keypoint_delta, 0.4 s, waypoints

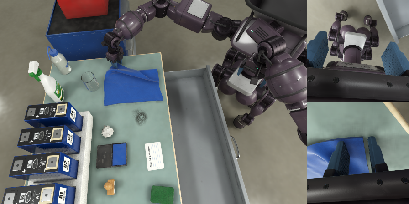R -266 898 779, -5 100 -8, 55 10 83, 34. L 395 694 501, 0 100 0, -76 0 65, 94. Camera 1763, -4 87 49, 100 5 0

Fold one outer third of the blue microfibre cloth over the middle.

R499503500519503529481497472 L500500500
